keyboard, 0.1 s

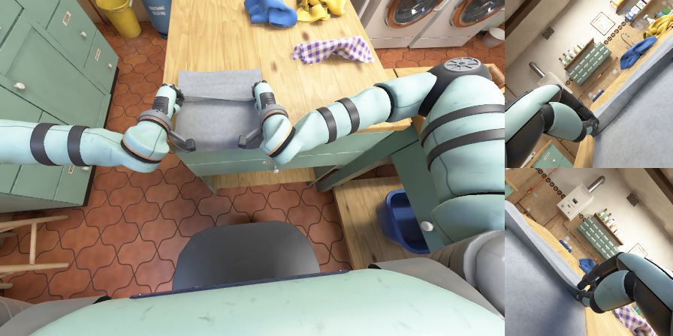R 25 375 347, -10 78 62, -12 -63 77, 0, tips 15 35 103, 20 48 106, 3 47 105. L -186 377 335, 3 76 64, -3 65 -76, 0, tips 13 -42 101, 15 -44 105, 3 -44 104. Base. Head -6 54. Camera 1219, 3 94 34, 100 -3 0

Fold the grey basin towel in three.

R> x1 L> f1 w2
